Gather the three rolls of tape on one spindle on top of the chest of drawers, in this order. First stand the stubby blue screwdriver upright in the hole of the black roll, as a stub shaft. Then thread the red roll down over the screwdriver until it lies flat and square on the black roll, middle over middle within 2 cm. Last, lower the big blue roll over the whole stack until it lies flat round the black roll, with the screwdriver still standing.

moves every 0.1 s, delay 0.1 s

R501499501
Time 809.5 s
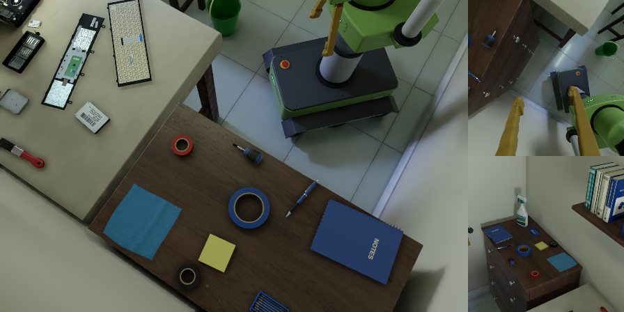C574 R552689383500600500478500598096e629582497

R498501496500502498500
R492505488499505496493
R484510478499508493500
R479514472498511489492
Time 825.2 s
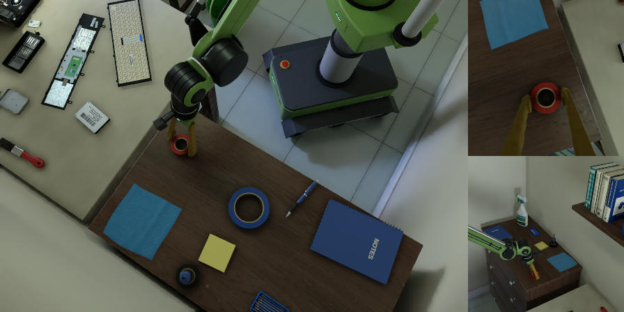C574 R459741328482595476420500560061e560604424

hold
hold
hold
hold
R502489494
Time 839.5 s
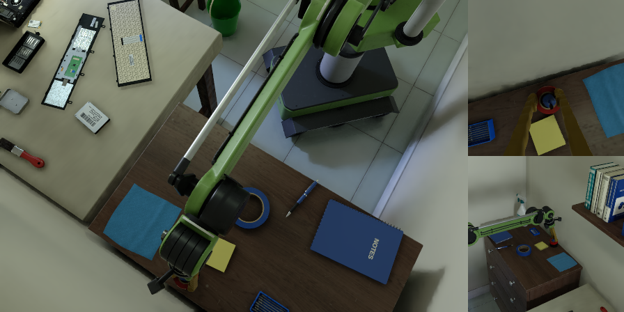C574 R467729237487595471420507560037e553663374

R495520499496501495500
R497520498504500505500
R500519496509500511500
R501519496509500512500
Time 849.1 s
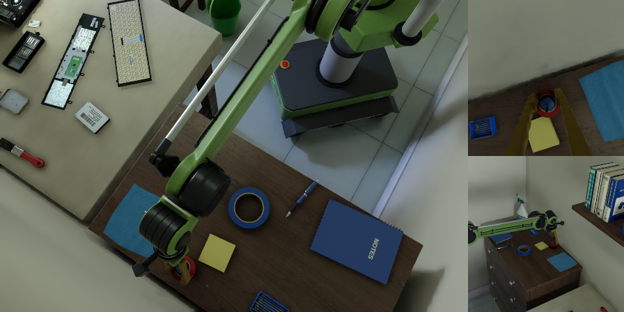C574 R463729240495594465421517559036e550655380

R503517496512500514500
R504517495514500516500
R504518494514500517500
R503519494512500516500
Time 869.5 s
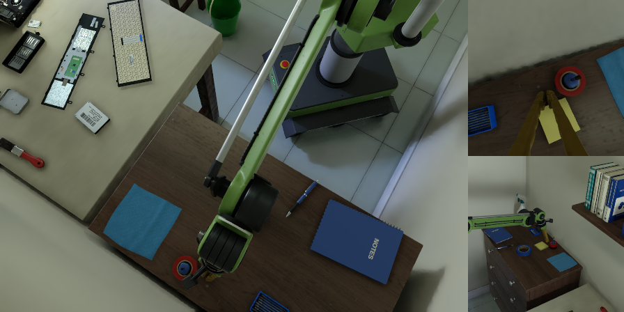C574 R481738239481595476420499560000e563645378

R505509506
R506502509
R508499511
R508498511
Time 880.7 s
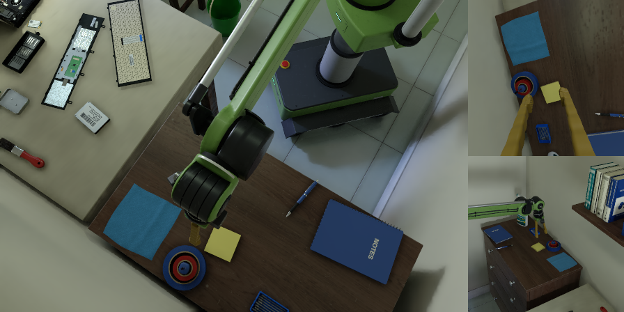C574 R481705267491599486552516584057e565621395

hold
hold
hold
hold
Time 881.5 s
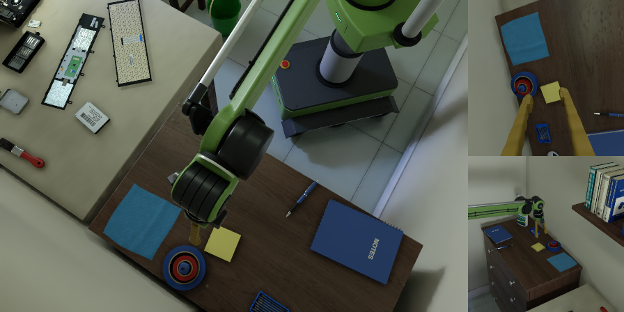C574 R481705267492599486552516584057e565621396

hold
hold
hold
hold
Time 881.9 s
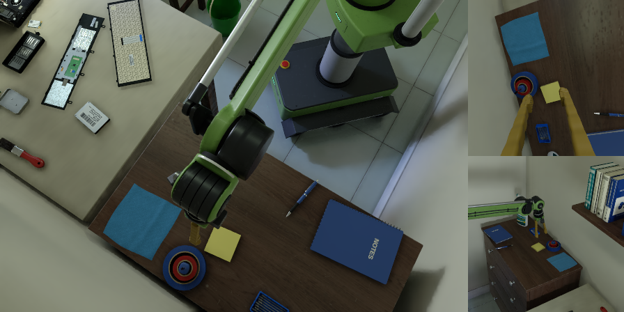C574 R481705267492599486552516584057e565621396

hold
hold
hold
hold
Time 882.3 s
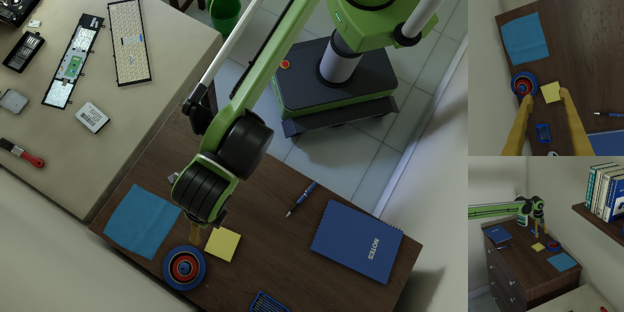C574 R481705267492599486552516584057e565621396

done
